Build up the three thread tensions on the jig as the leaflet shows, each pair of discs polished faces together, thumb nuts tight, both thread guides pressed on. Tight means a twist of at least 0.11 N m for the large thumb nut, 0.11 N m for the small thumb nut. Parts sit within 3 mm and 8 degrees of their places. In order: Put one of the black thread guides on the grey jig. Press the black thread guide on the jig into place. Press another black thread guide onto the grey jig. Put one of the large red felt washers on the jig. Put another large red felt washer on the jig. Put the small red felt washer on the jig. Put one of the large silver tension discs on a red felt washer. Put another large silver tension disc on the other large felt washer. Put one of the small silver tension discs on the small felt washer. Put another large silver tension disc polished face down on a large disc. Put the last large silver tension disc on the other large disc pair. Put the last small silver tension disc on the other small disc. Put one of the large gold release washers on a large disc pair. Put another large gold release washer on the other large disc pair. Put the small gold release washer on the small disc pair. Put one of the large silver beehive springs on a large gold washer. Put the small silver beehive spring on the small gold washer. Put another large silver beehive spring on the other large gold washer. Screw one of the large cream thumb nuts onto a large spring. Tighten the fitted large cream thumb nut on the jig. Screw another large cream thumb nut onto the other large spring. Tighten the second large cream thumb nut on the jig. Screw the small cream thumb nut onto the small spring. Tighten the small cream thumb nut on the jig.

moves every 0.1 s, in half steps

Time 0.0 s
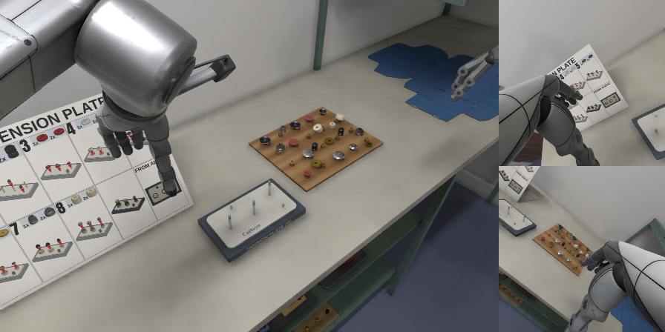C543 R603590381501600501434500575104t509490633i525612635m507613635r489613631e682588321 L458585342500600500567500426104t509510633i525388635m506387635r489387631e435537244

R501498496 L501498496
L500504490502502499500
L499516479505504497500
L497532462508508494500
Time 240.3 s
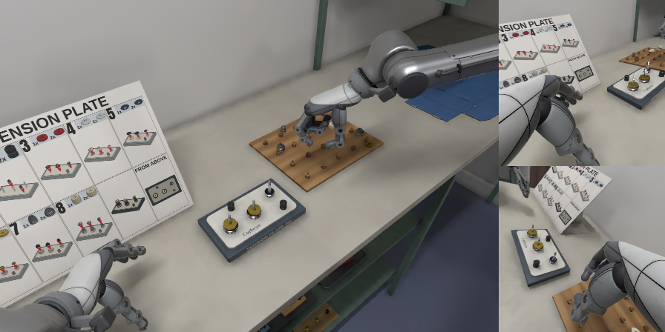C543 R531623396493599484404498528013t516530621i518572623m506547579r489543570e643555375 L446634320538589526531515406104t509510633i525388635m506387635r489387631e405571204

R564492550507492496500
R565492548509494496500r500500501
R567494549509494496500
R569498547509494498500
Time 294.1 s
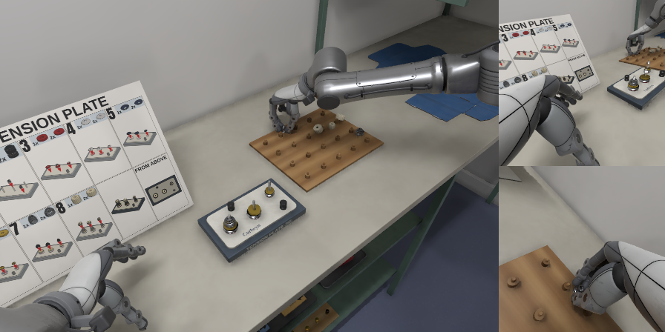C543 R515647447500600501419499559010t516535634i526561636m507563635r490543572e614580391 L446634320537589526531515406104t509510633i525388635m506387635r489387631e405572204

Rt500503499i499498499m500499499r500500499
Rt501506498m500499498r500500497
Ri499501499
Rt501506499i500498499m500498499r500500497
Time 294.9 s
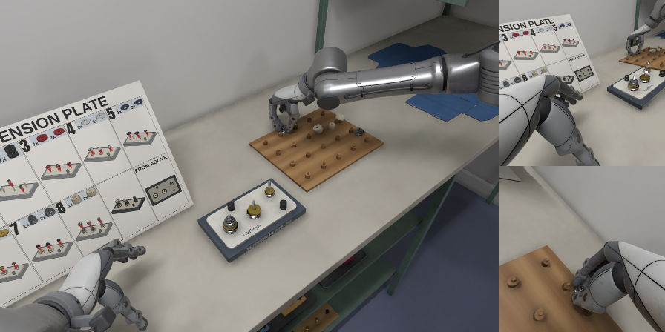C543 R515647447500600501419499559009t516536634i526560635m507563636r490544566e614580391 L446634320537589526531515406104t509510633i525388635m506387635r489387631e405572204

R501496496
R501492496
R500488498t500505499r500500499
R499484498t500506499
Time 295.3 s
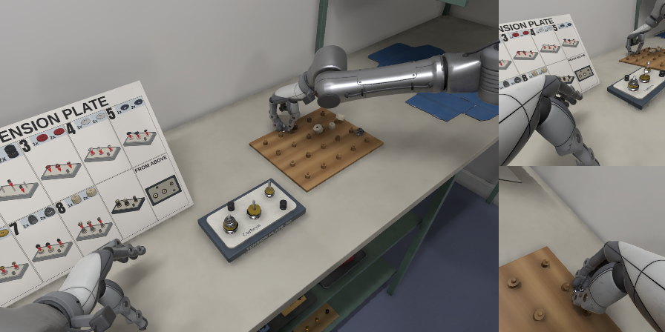C543 R515646447500600501419499559009t516536634i526560635m507562636r490544565e614579391 L446634320537589526531515406104t509510633i525388635m506387635r489387631e405572204

R499480498
R499476498m500497498
R501480496
R501488496
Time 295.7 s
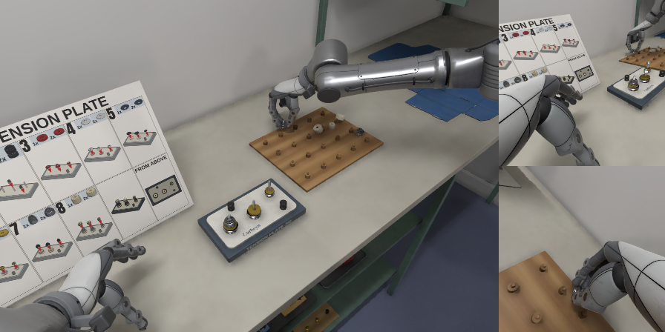C543 R515642446500600501419499559009t516536635i526560635m507562635r490544565e614577391 L446634320537589526531515406104t509510633i525388635m506387635r489387631e405572204

Rt501506498r500501499
hold
hold
R502482499
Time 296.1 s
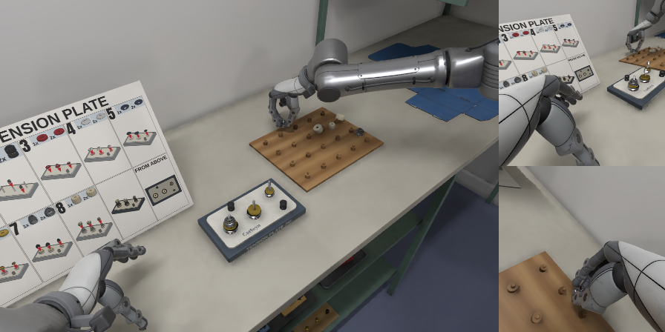C543 R515642446500600501419499559009t516536634i526560635m507562635r490545564e614577391 L446634320537589526531515406104t509510633i525388635m506387635r489387631e405572204

R502464499
R501442496
R499430494
R498426483
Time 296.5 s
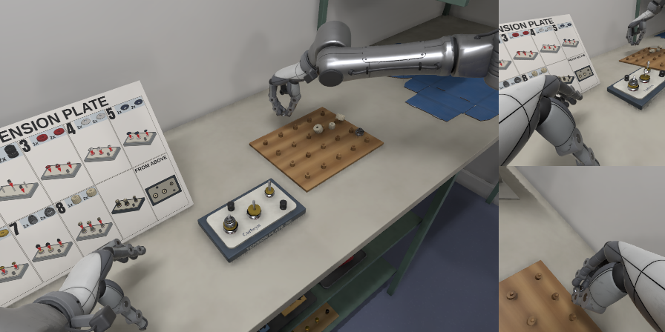C543 R515630446500600502419499559008t516536634i526560635m507562635r490545564e615572391 L446634320537589526531515406104t509510633i525388635m506387635r489387631e405572204

R496432472499498498500
R494454449499492498500e507472497
R490476430500486500500
R488490421500484500500
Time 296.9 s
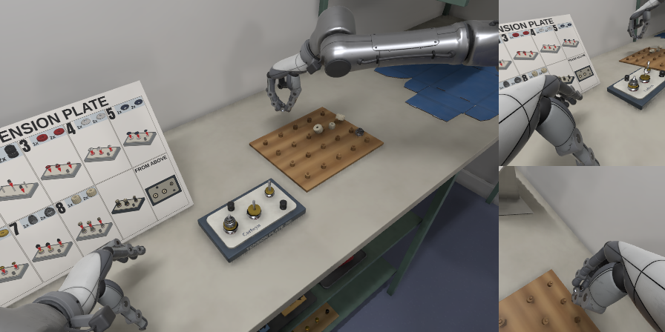C543 R513622435500600502416499554008t516536634i526560635m507562635r490545564e618567390 L446634320538589526531515406104t509510633i525388635m506387635r489387631e405571204

R488498421498486500500
R487500423498486500500
R487502423498486500500
R486500421500486500500
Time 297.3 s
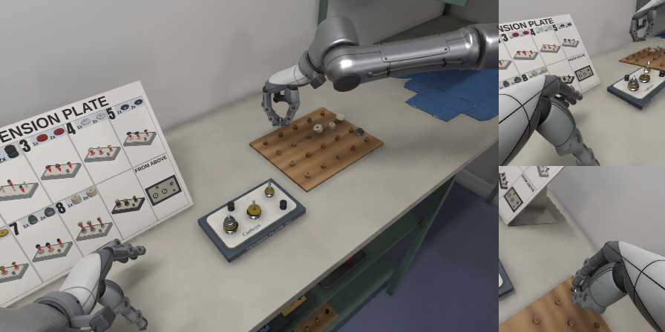C543 R510622419501600501411500545008t516536634i526560635m507562635r490545564e620566389 L446634320537589526531515406104t509510633i525388635m506387635r489387631e405572204

R484500418500486500500
R482498418498486500500
R482498418498486500500
R484498418498486501500e489502504
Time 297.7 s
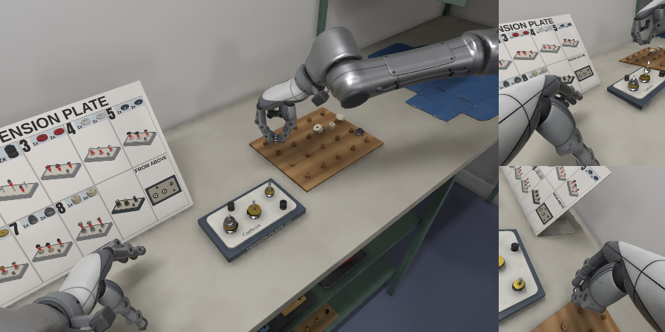C543 R507622405501600502407500537008t516536634i526560635m507562635r490545564e620567389 L446634320537589526531515406104t509510633i525388635m506387635r489387631e405572204

R488500419498486501500
R490500422500486500500
R487500423500486500500
R487502433500488500500
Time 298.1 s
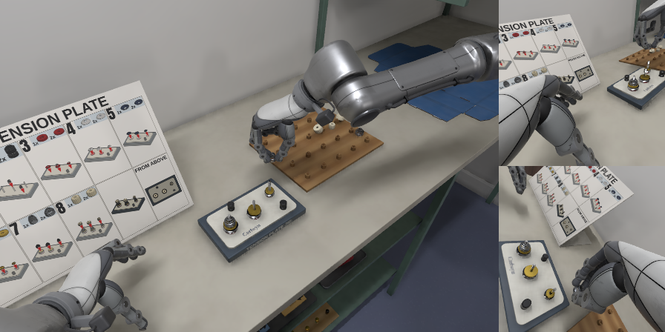C543 R504623387500600502404499527008t516536634i526560635m507562635r490545564e618568390 L446634320537589526531515406104t509510633i525388635m506387635r489387631e405572204

R491506444498490500500
R496516466
R500522484
R501522494
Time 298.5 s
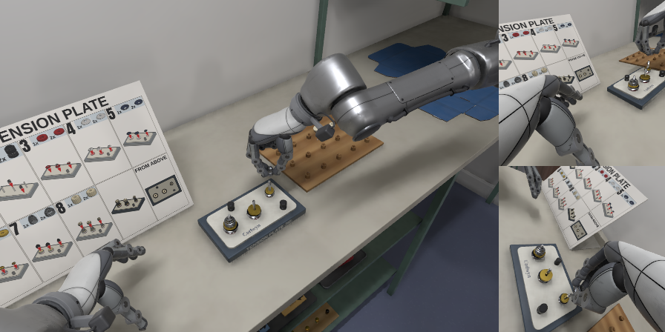C543 R503626381500600501403500524008t516536634i526560635m507562635r490545564e615572391 L445634320537589526531515406104t509510633i525388635m506387635r489387631e405572204

R502516499
R502512499
R502510499
R500510498500498500500
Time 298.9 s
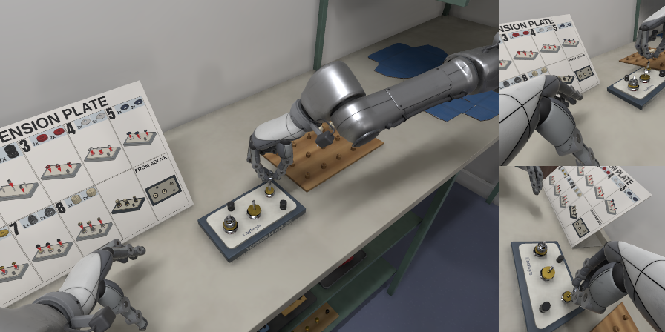C543 R503629381500600501403500524008t516536634i526560635m507562635r490545564e616574391 L446634320537589526531515406104t509510633i525388635m506387635r489387631e405572204

R500508498
hold
hold
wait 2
R500500500
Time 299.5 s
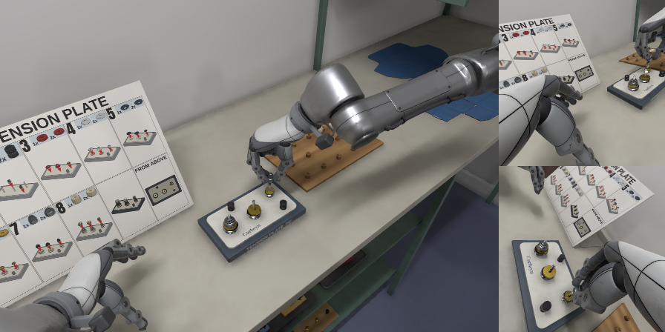C543 R503630380500600501403500523008t516536634i526560635m507562635r490545564e615574391 L445634320537589526531515406104t509510633i525388635m506387635r489387631e405572204

R500504502
R500506502
R500506500
R500508498
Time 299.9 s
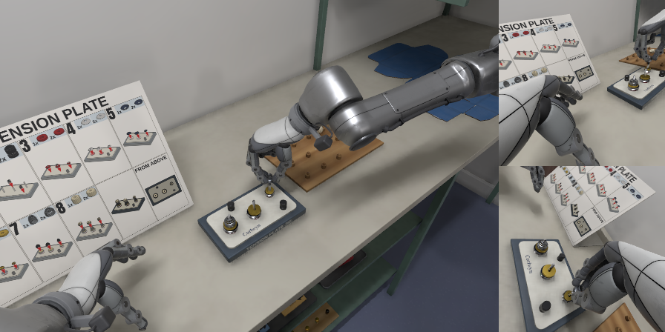C543 R502632381500600501403500523008t516536634i526560635m507562635r490545564e615575391 L445634320537589526531515406104t509510633i525388635m506387635r489387631e405572204

R500508498
R502506499
R502506499
R502506499
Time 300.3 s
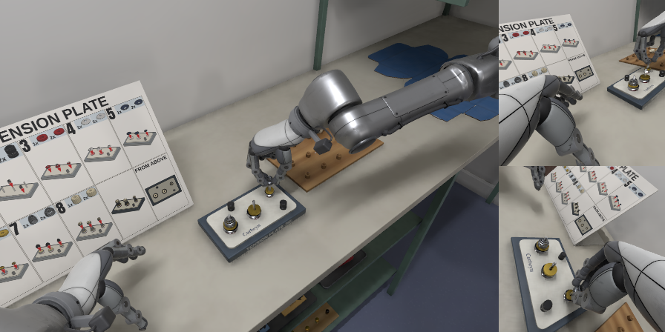C543 R502633381500600501403500523008t516536634i526560635m507562635r490545564e615576391 L445634320537589526531515406104t509510633i525388635m506387635r489387631e405572204

R502506499
R502504500
R500504500
hold
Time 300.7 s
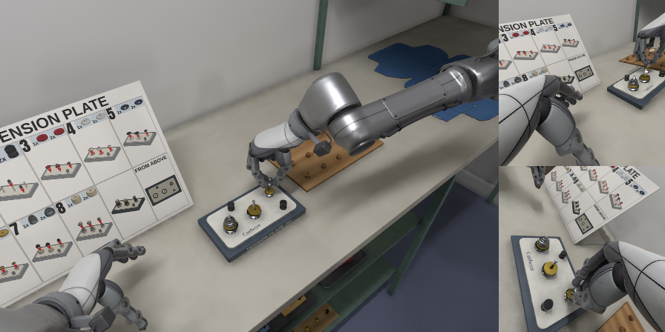C543 R502634381500600501403500523008t516536634i526559635m507562635r490545564e615577391 L446634320537589526531515406104t509510633i525388635m506387635r489387631e405572204

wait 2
R502502499
R502504499
R502508499
R502512499
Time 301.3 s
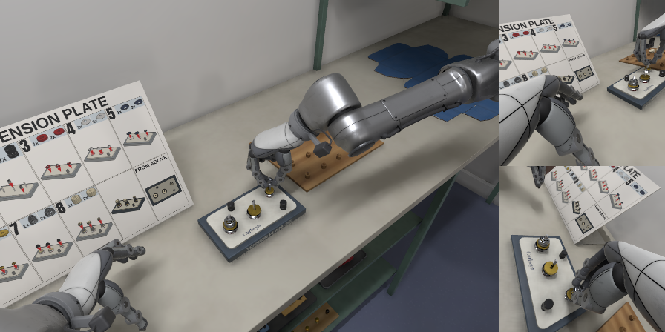C543 R502635381500600501403500523008t516536634i526559635m507562635r490545564e615578390 L446634320537589526531515406104t509510633i525388635m506387635r489387631e405572204

R500512498
R500510498
R501508496
R501506496t502507498m500498500
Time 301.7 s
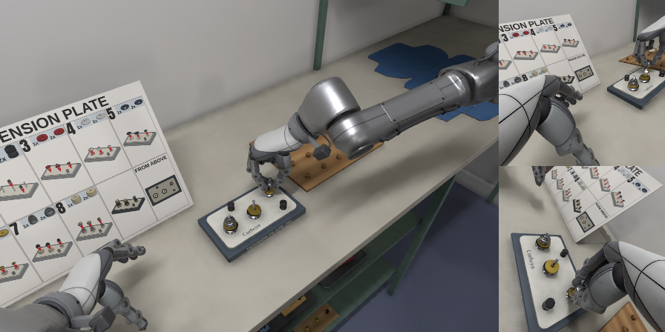C543 R502637381500600501403500523008t516536634i526560635m507562634r490545564e615579390 L446634320537589526531515406104t509510633i525388635m506387635r489387631e405572204

hold
R500500498
hold
hold
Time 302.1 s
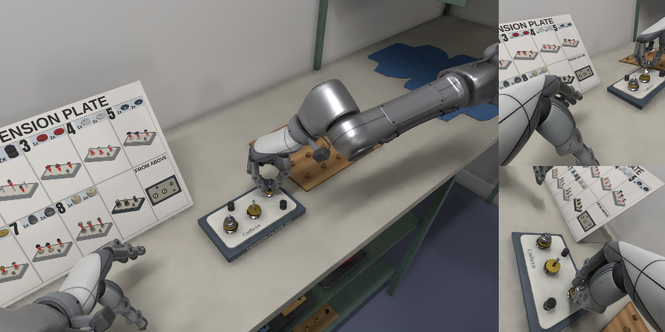C543 R502637381500600501403500523006t517538634i526559635m507561635r490545564e615580390 L446634320537589526531515406104t509510633i525388635m506387635r489387631e405572204

Rt501502500i499498500m500499500
Rt500499500i500499500m500499500
Ri500501500m500501500
hold
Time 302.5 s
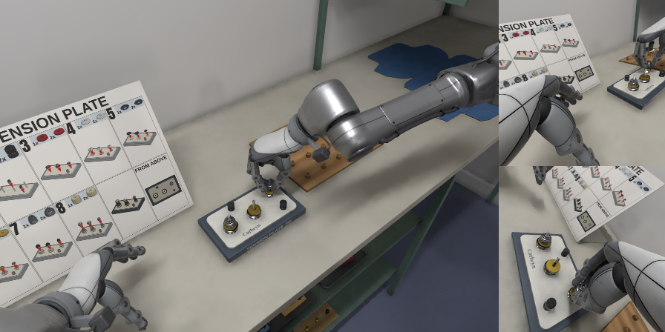C543 R502637381500600501403500523008t516537634i526559636m507561635r490545564e615580390 L445634320537589526531515406104t509510633i525388635m506387635r489387631e405572204

Rt500499500i500502500m500502500
Ri500502500m500502500
Rt499495500i500505500m500506500
Rt499493500i500510500m500508500r500499504
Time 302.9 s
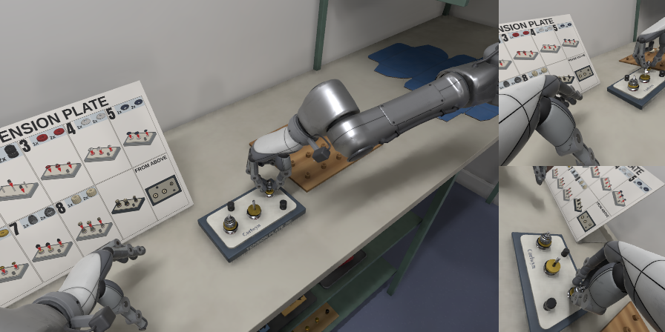C543 R502637381500600501403500523012t516535634i526563636m507565635r490545564e615580390 L445634320537589526531515406104t509510633i525388635m506387635r489387631e405572204

Rr500499505
Rt500498500r500499505
Ri499502500r500499504
hold
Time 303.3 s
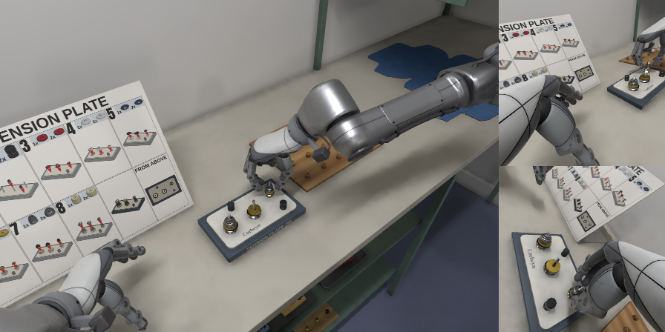C543 R502637381500600501403500523025t515530634i526571636m507571635r490544570e615580390 L445634320537589526531515406104t509510633i525388635m506387635r489387631e405572204

hold
hold
R502480499
R502460499e501470502
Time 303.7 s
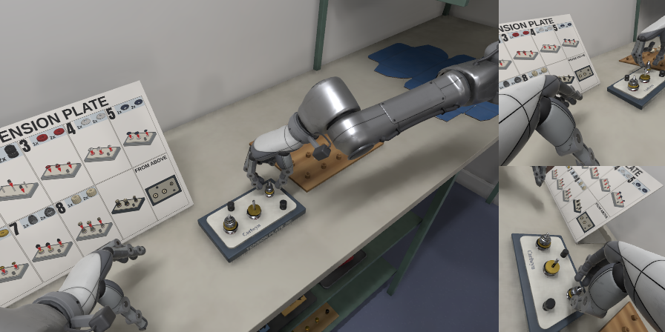C543 R502635381500600501403500523025t515530634i525571636m507571635r490543571e615579390 L445634320537589526531515406104t509510633i525388635m506387635r489387631e405572204

R505438503
R512430509500502500500
R520446513500510500500
R526468519500520500500t500498501i500502500m500502500
